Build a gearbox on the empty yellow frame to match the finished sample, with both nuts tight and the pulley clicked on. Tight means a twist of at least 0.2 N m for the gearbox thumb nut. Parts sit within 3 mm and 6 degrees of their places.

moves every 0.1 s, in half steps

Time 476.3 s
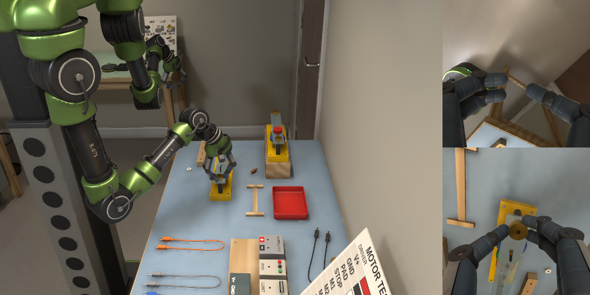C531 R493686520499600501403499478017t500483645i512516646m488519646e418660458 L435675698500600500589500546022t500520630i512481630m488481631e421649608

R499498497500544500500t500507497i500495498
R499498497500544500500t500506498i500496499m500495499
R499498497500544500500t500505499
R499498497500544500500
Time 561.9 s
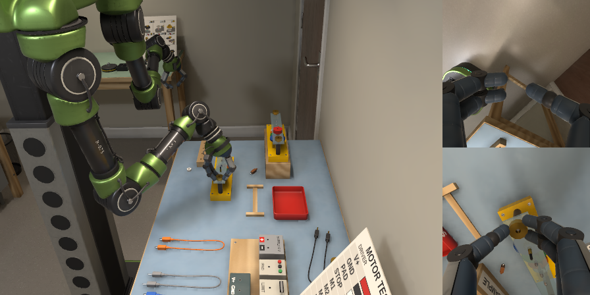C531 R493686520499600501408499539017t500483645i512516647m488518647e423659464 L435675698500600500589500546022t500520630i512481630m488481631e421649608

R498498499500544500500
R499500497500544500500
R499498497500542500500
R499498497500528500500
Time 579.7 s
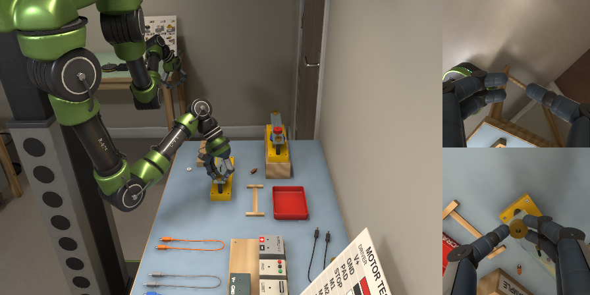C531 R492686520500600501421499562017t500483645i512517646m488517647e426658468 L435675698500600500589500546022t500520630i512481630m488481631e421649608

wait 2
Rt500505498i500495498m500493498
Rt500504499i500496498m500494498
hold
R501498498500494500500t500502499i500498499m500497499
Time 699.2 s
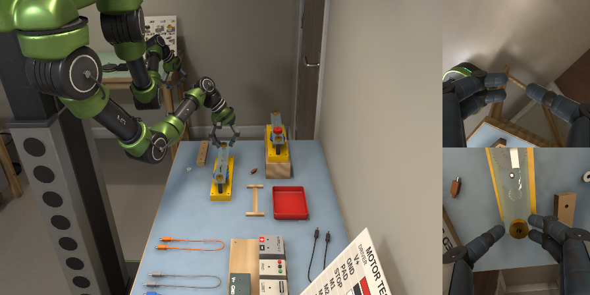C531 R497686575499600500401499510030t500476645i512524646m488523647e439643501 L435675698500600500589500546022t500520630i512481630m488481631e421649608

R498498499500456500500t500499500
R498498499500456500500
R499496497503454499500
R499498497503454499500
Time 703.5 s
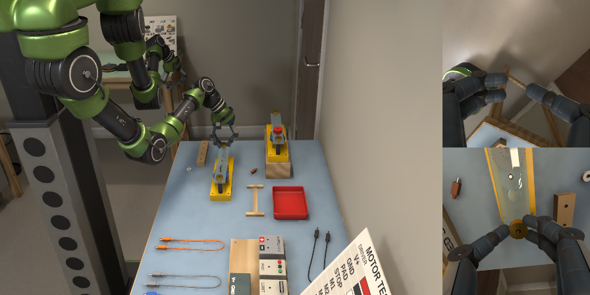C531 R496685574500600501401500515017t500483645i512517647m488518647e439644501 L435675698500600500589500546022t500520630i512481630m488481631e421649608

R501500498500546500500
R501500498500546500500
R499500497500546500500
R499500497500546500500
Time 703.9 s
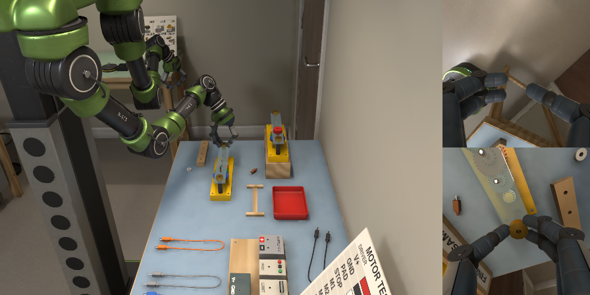C531 R496685574500600501409500541017t500484645i512517647m488518647e440641504 L435675698500600500589500546022t500520630i512481630m488481631e421649608

R498500499500546500500
R500500500498546499500
R500500500500546500500
R499500497500546500500
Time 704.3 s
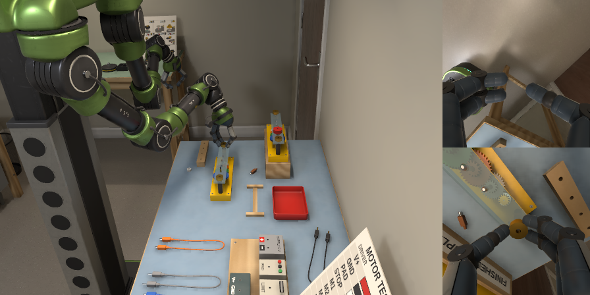C531 R496686574500600501424500565017t500484645i512517647m488518647e442637508 L435675698500600500589500546022t500520630i512481630m488481631e421649608

R499500497500546500500
R499500497500542500500
R501500498500530500500
hold
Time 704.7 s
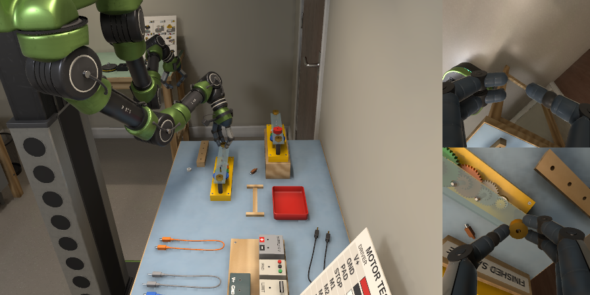C531 R496686574501600501440500580017t500484645i512517647m488518647e444634511 L435675698500600500589500546022t500520630i512481630m488481631e421649608

R501500498
hold
hold
R499498497t500507498i500492497m500492497
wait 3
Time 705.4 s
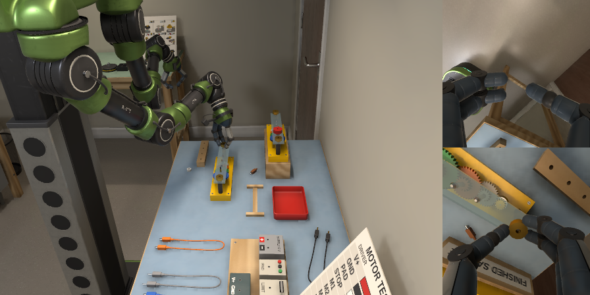C531 R496685574501600501441500581017t500483645i512516646m488518647e445633512 L435675698500600500589500546022t500520630i512481630m488481631e421649608

R501500498500484500500t500504499i500496499m500495499
R503500499500470500500t500501500i500499500m500499500
R503500499500458500500t500499500i500501500m500501500
R502500501500454500500t500497500i500502500m500503500
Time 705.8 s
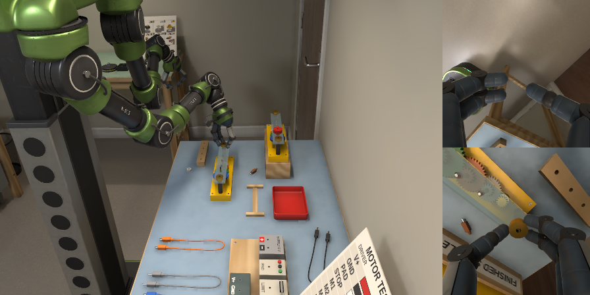C531 R496685574500600501428500569020t500482645i512519647m488518647e444635510 L435675698500600500589500546022t500520630i512481630m488481631e421649608

R500500500500454500500t500496500i500503500m500504500
R498500499500454500500t500495500i500504500m500505500
R499498497500454500500t500495500i500504499
R498498499500454500500
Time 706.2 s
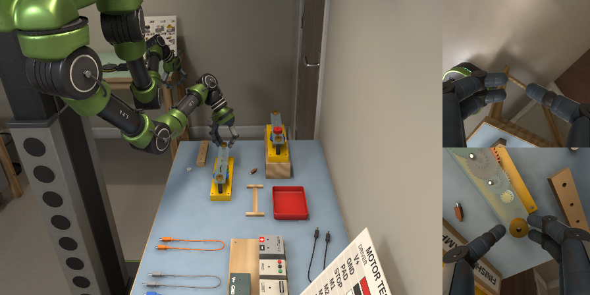C531 R497686574500600501412500547030t500477645i512523647m488523647e441638507 L435675698500600500589500546022t500520630i512481630m488481631e421649608

R498498499500454500500i500501500
R498498499500454500500
R498498499500454500500
R498498499500454500500
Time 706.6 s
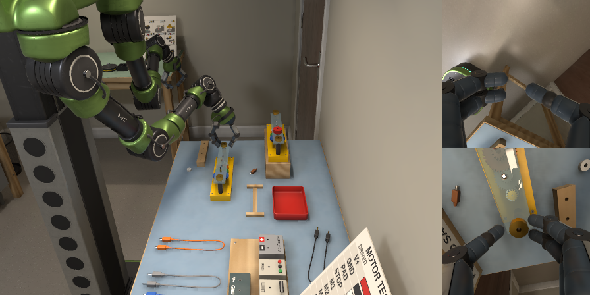C531 R497685575499600500402499521031t500475645i512524647m488524647e440642503 L435675698500600500589500546022t500520630i512481630m488481631e421649608

R498498499501454498500
R498498499501456498500
R498498499501456498500
R498500499500456500500
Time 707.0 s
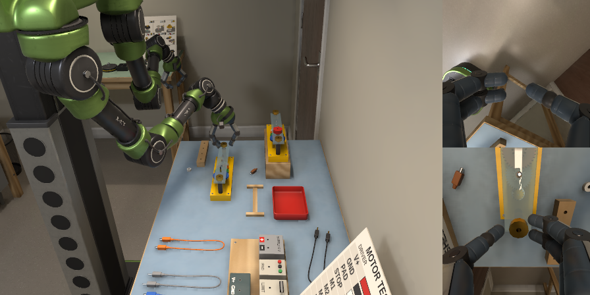C531 R497685575500600500400500493031t500475645i512524647m488524647e438644499 L435675698500600500589500546022t500520630i512481630m488481631e421649608

R498498499502454501500
R498498499502454501500
R499498497500454500500
R498498499500454500500
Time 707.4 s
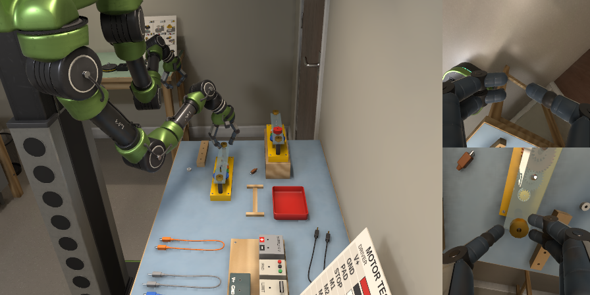C531 R497685575500600500406499466031t500475645i512524647m488524647e438646496 L435675698500600500589500546022t500520630i512481630m488481631e421649608

R498498499500456500500
R498498499502456501500
R498498499502456501500
R498498499502456501500
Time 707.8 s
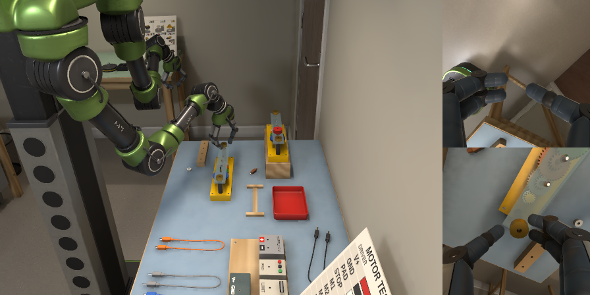C531 R497685575499600500418499442031t500475645i512524647m488524647e438648493 L435675698500600500589500546022t500520630i512481630m488481631e421649608

R498498499501470498500
R499498497501484498500
hold
hold
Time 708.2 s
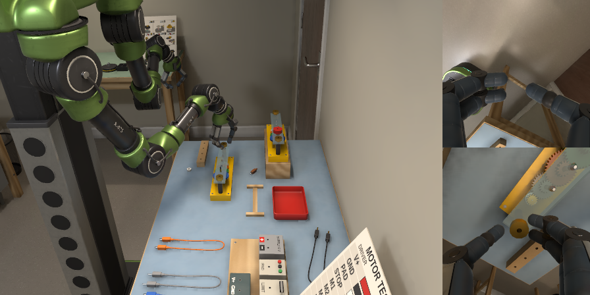C531 R497685575500600500425500434031t500475645i512524647m488524647e438648492 L435675698500600500589500546022t500520630i512481630m488481631e421649608

hold
Rt500504500i500495500m500495500
Rt500505500m500494500
Rt500505500i500495500
Rt500505500i500495500
R498498499t500505500i500499500m500499499
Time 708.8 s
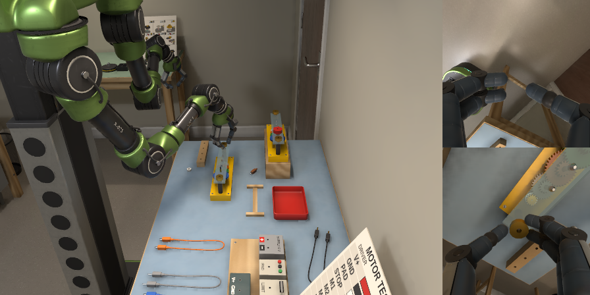C531 R497685575500600500425500434022t500481645i512519647m488520647e438648492 L435675698500600500589500546022t500520630i512481630m488481631e421649608

Rt500505500
Rt500501500i500498499m500498499
Rt500502499i500494499m500495499
Rt500505497i500492497m500492498
Rt500508497i500491497m500491498
hold
Rm500493498
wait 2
R498498499500516500500
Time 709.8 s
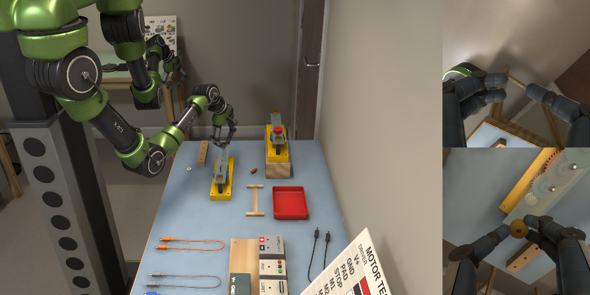C531 R497685575500600500425500434017t500484645i512518647m488518647e438648492 L435675698500600500589500546022t500520630i512481630m488481631e421649608

R498498499500530500500
R498498499500542500500
R498498499500546500500
R498498499500546500500
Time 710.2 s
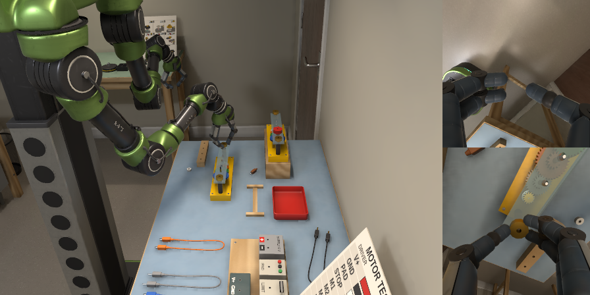C531 R497685575499600500413499451017t500484645i512518647m488518647e438648494 L435675698500600500589500546022t500520630i512481630m488481631e421649608

R498498499502546501500
R498498499502546501500
R498498499501546498500
R498498499501546498500
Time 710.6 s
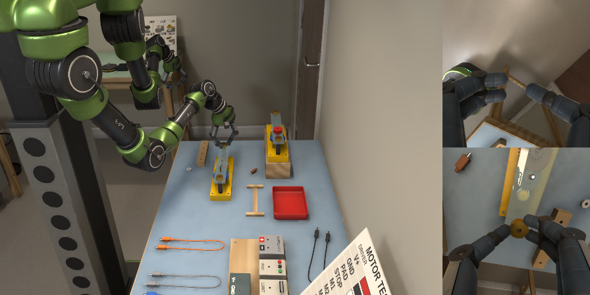C531 R497685575499600501403499477017t500484645i512518647m488518647e438646496 L435675698500600500589500546022t500520630i512481630m488481631e421649608

R498500499500546500500
R498500499500548500500
R498500499500548500500
R499498497500546500500
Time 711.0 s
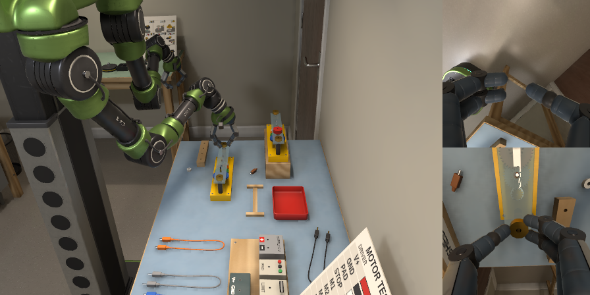C531 R497685575499600501400499504017t500484645i512518647m488518647e439644500 L435675698500600500589500546022t500520630i512481630m488481631e421649608

R499498497500546500500
R498498499500546500500
R498498499500546500500
R496498498500546500500
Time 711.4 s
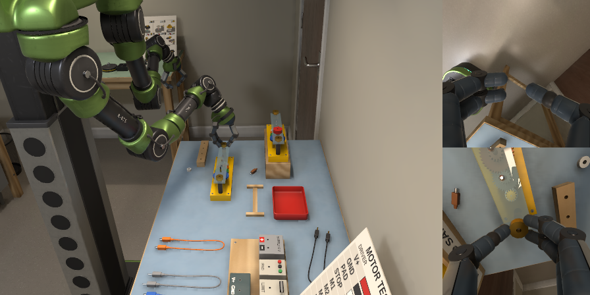C531 R497685574500600501405499531017t500484645i512518647m488518647e440641503 L435675698500600500589500546022t500520630i512481630m488481631e421649608

R496498498500546500500
R496498498500548500500
R496500498500548500500
R496500498500546500500
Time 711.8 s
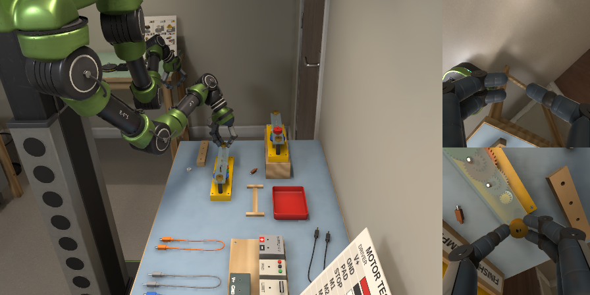C531 R496685574500600502417499556017t500484645i512518646m488518647e442638507 L435675698500600500589500546022t500520630i512481630m488481631e421649608

R496500498500546500500
R496500498500546500500
R499500497500544500500
R499500497499532502500
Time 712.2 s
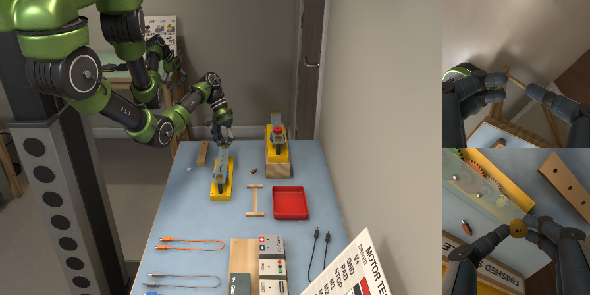C531 R496685574501600502435499576017t500484645i512518646m488518647e444635510 L435675698500600500589500546022t500520630i512481630m488481631e421649608

hold
hold
hold
hold
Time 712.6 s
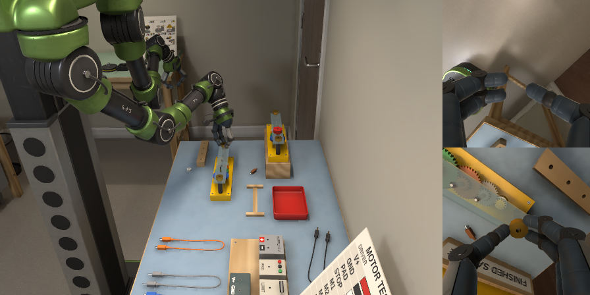C531 R496685574500600501441499581017t500484645i512518646m488518647e445633512 L435675698500600500589500546022t500520630i512481630m488481631e421649608

R498500499500484500500t500504498i500497499m500497499
R498500499501470498500t500499500i500499500m500499500
R498500499501458498500t500499500i500501500m500502500
R498500499498456499500t500498500i500503500m500503500
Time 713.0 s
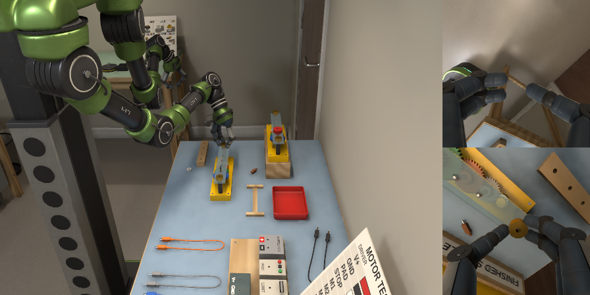C531 R496685574500600502430499572019t500482645i512519647m488518647e444635510 L435675698500600500589500546022t500520630i512481630m488481631e421649608

R498500499498454499500t500497500i500504500m500505500
R498500499500454500500t500494500i500505500m500505500
R498498499501454498500i500503500m500503500
R498498499501454498500
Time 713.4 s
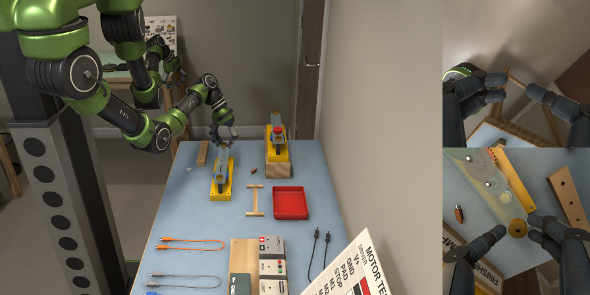C531 R496686574500600501413499550029t500477645i512523647m488523647e441639507 L435675698500600500589500546022t500520630i512481630m488481631e421649608

R496498498501454498500
R498498499500454500500
R498498499500456500500
R498498499500456500500
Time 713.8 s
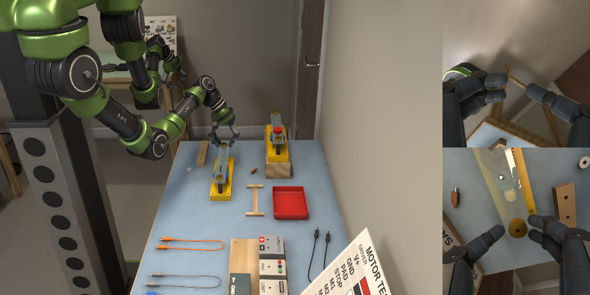C531 R496685575500600501403500524031t500476645i512524647m488523647e439642503 L435675698500600500589500546022t500520630i512481630m488481631e421649608

R498498499501456498500
R498498499501454498500
R499498497501454498500
R496500498500454500500
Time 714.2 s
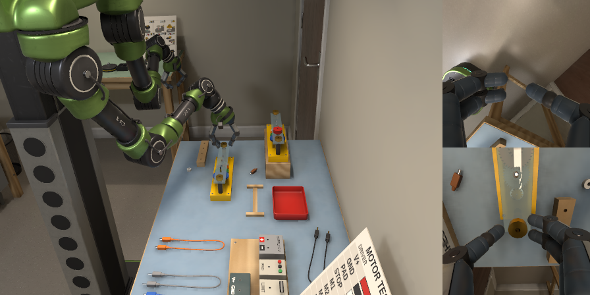C531 R496685575500600501400500497031t500476645i512524647m488523647e438645499 L435675698500600500589500546022t500520630i512481630m488481631e421649608

R498500499500456500500
R498500499500456500500
R499498497502454501500
R499496497502454501500
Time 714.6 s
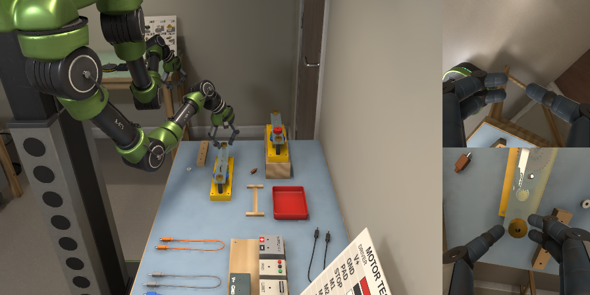C531 R496686575500600500405500470031t500476645i512524647m488523647e437647496 L435675698500600500589500546022t500520630i512481630m488481631e421649608

R499498497502454501500
R498498499501456498500
R498498499501456498500
R498498499500458500500
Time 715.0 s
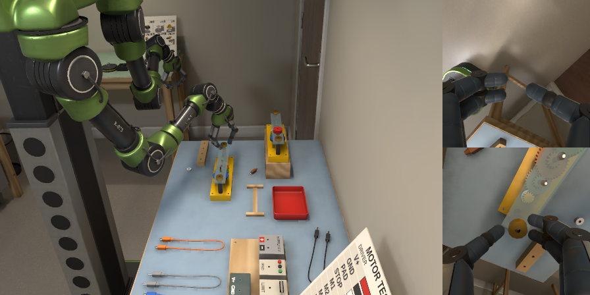C531 R496685575500600500416500445031t500476645i512524647m488523647e437648493 L435675698500600500589500546022t500520630i512481630m488481631e421649608

R498498499500470500500
R498498499500484500500
hold
hold
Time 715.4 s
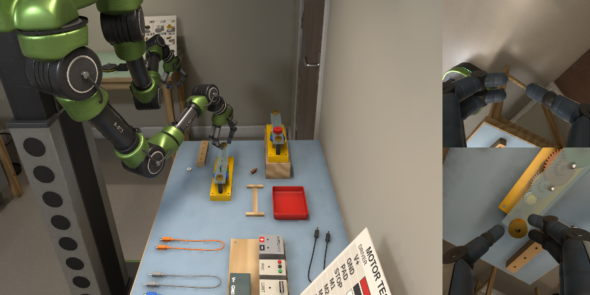C531 R496685575500600500425500434031t500476645i512524647m488523647e438649492 L435675698500600500589500546022t500520630i512481630m488481631e421649608

hold
Rt500504500i500496500m500496500
Rt500505500i500495500m500495500
Ri500495500m500495500
Rt500505500i500495500m500495500
Rt500505500i500495500m500495500
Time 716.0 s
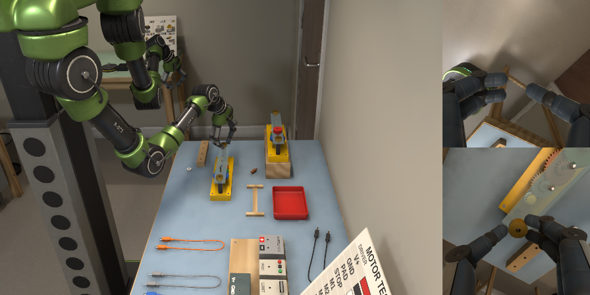C531 R496685575500600500425500434020t500481645i512519647m488518647e438649492 L435675698500600500589500546022t500520630i512481630m488481631e421649608

Rt500505500i500499500m500499500
Rt500501499i500498499m500498499
Rt500504498i500495498m500495498
Rt500507496i500492497m500492497
Rt500508497
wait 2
R499498497500516500500
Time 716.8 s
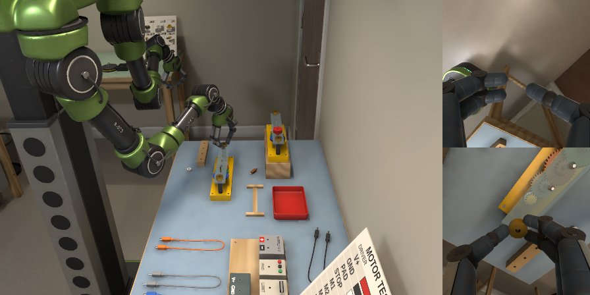C531 R496685575500600500424500435017t500483645i512518646m488517646e438649492 L435675698500600500589500546022t500520630i512481630m488481631e421649608

R499500497502530501500
R499500497500542500500
R499500497500544500500
R499500497501546498500
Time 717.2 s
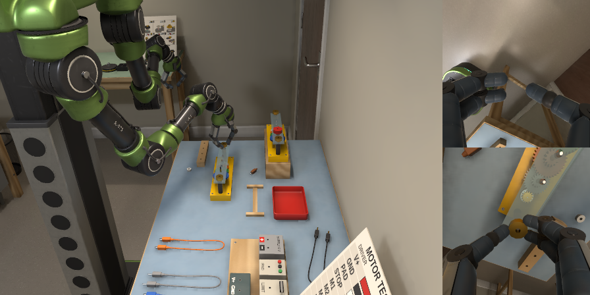C531 R496686575499600501411500455017t500483645i512517646m488517646e438648493 L435675698500600500589500546022t500520630i512481630m488481631e421649608

R499500497501546498500
R499500497500546500500
R499498497500546500500
R498498499500546500500
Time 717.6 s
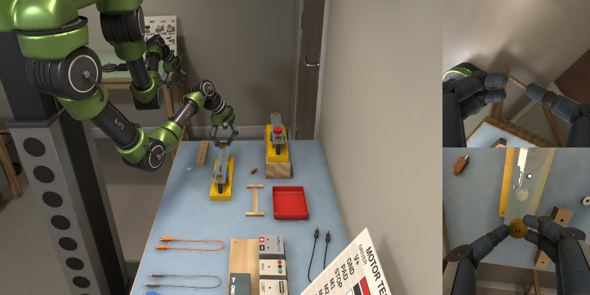C531 R496686575500600501402500481017t500483645i512517646m488517646e438646496 L435675698500600500589500546022t500520630i512481630m488481631e421649608

R498498499500546500500
R499498497500544500500
R499498497500544500500
R499498497500546500500
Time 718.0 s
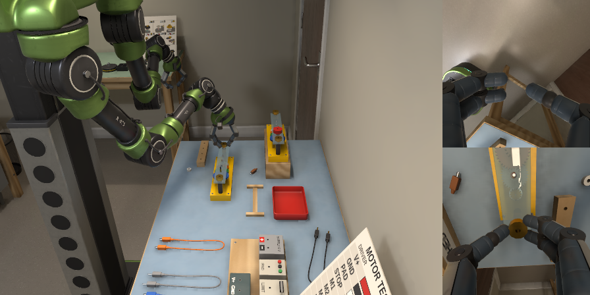C531 R496686575500600501400500508017t500483645i512517646m488517646e438644500 L435675698500600500589500546022t500520630i512481630m488481631e421649608

R499500497498546499500
R499500497498546499500
R499498497500546500500
R499498497500546500500
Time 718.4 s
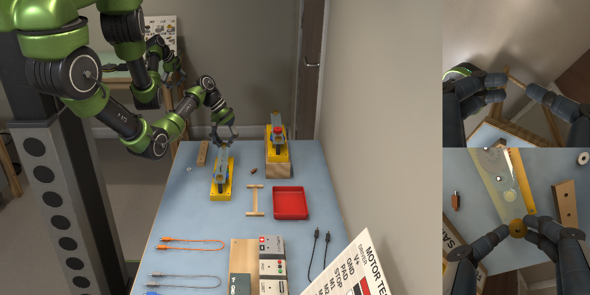C531 R496686574500600501406500535017t500483645i512517646m488517646e440641504 L435675698500600500589500546022t500520630i512481630m488481631e421649608

R499500497500546500500
R499500497500544500500
R499500497500544500500
R499500497500546500500
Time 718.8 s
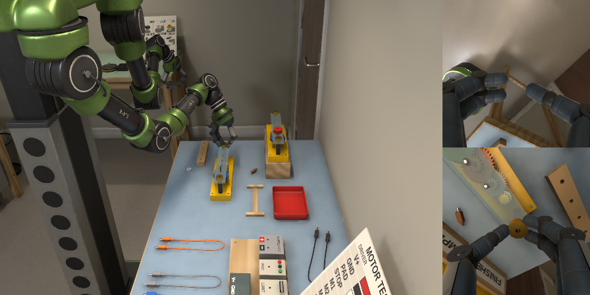C531 R496686574500600501419499559017t500483645i512517646m488517646e442638507 L435675698500600500589500546022t500520630i512481630m488481631e421649608

R499500497500546500500
R499500497500546500500
R497500497498542499500
R499500497498530499500
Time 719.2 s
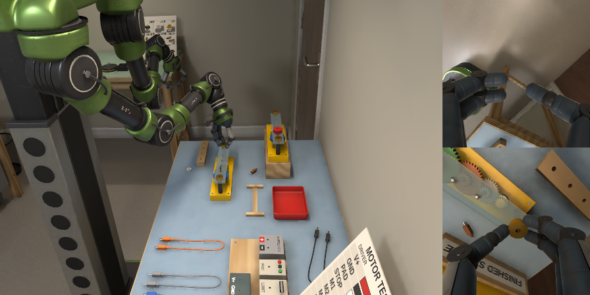C531 R496686574501600501438500578017t500483645i512517646m488517646e444634511 L435675698500600500589500546022t500520630i512481630m488481631e421649608

R499500497
hold
hold
hold
R499498497500486500500t500504499i500497499m500497499
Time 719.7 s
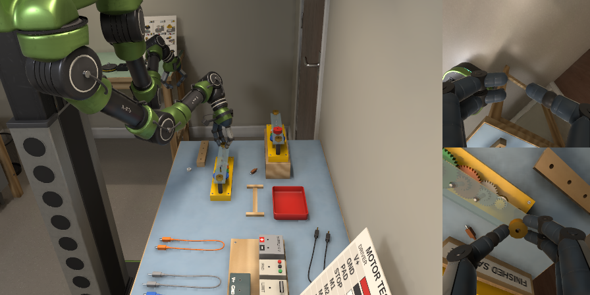C531 R496686574501600500441500581017t500483645i512517646m488517646e445633512 L435675698500600500589500546022t500520630i512481630m488481631e421649608

R499498497500470500500t500499500i500499500m500499500
R498500499500458500500t500498500i500501500m500501500
R498500499500454500500t500497500i500502500m500503500
R498500499500454500500t500497500i500504500m500504500
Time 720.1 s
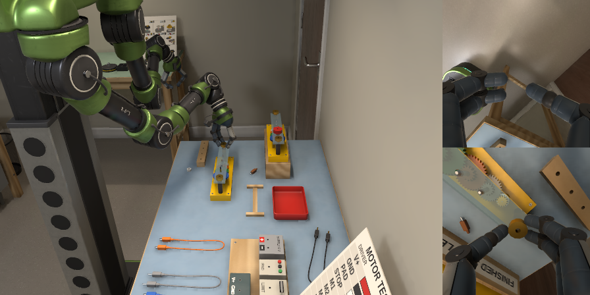C531 R496686574500600500426500567021t500481645i512519647m488518646e443636509 L435675698500600500589500546022t500520630i512481630m488481631e421649608

R498498499500454500500t500497500m500504500
R498498499500454500500m500503500
R498498499500454500500t500498500m500502500
R499500497500454500500t500498500i500501500m500502500
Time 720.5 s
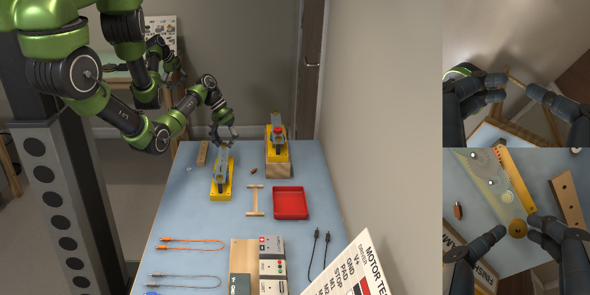C531 R496686574500600500410500544027t500478645i512522647m488522647e441639506 L435675698500600500589500546022t500520630i512481630m488481631e421649608

R499498497502454501500
R499498497502456501500
R498498499502456501500t500499501
R498498499500454500500
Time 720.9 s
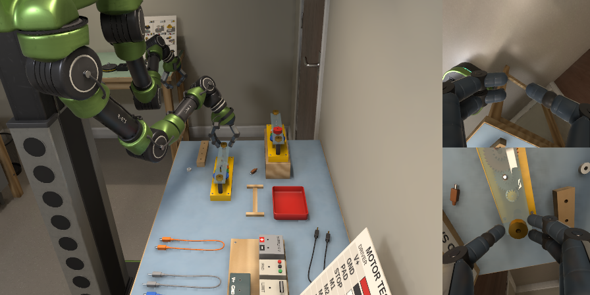C531 R496686574499600500402499518030t500476645i512523647m488523647e439643502 L435675698500600500589500546022t500520630i512481630m488481631e421649608

R498498499500454500500
R499498497501454498500
R499500497501456498500
R498498499502456501500
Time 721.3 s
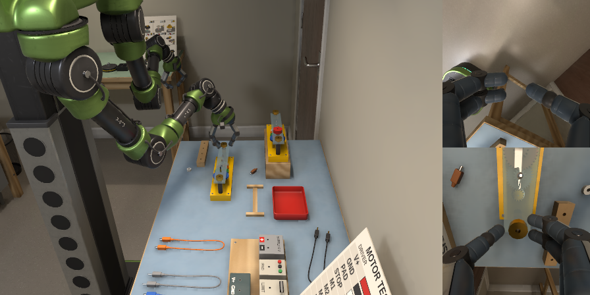C531 R496686575499600500401499490031t500476646i512523647m488523647e438645498 L435675698500600500589500546022t500520630i512481630m488481631e421649608

R498498499502454501500
R498498499500454500500
R498498499500454500500
R498498499500456500500
